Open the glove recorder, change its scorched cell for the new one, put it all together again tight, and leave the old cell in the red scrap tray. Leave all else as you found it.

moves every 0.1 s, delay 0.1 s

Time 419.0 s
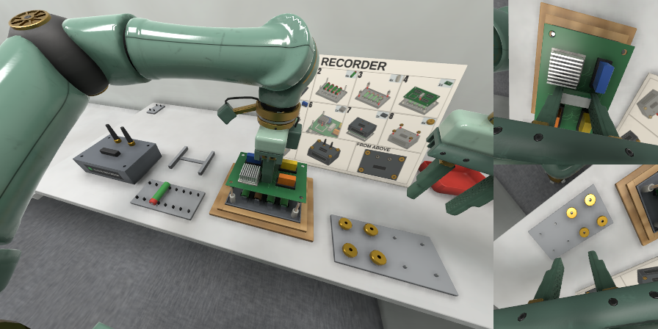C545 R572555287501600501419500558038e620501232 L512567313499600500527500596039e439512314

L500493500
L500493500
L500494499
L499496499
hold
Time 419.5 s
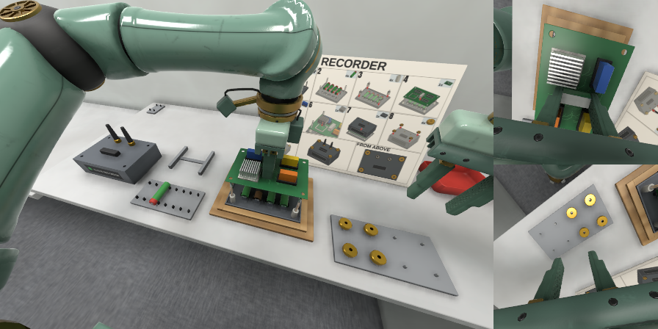C545 R572555287501600501419500558038e620501232 L512565313499600500527500596039e439510314

hold
L500499499
hold
L498499500
L494499503
L487499507
L478499511
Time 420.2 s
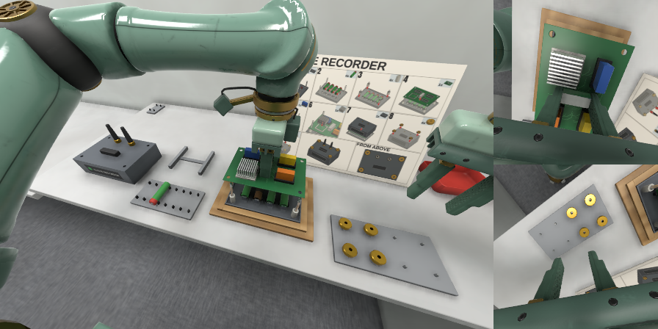C545 R572555287501600501419500558038e620501232 L510565314499600500527500596039e438510314

L473499514
L472499516
L472498516
L471498516
L470499517
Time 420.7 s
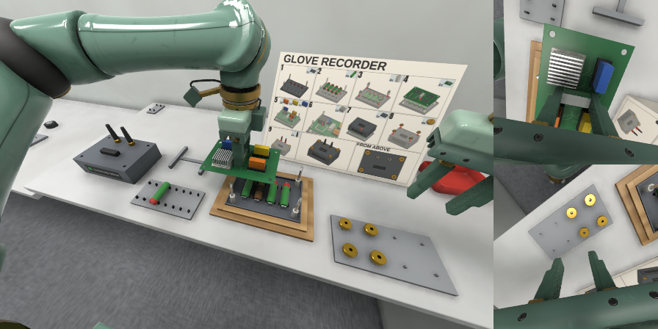C545 R572555287500600501419500558038e620501232 L493564324500600500527500596039e422513313

L471499517
L471499517
L471499517
L471499517
L471499516
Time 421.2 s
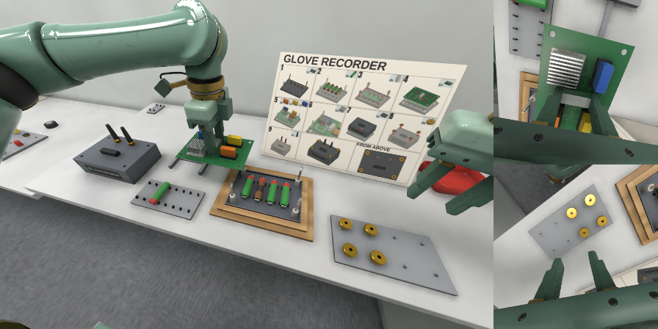C545 R572555287500600501419500558038e620501232 L477565334500600500527500596039e409517310

L472501516
L473505516
L473508517
L474511517
L477514515
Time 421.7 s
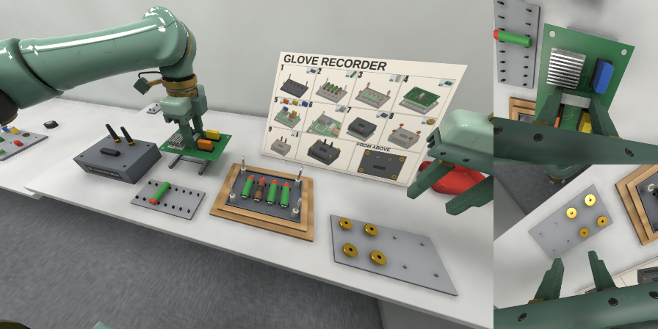C545 R572555287501600501419500558038e620501232 L463568342500600500527500596039e402521307

L482518511
L488522507
L494526504
L499523501
L500516499
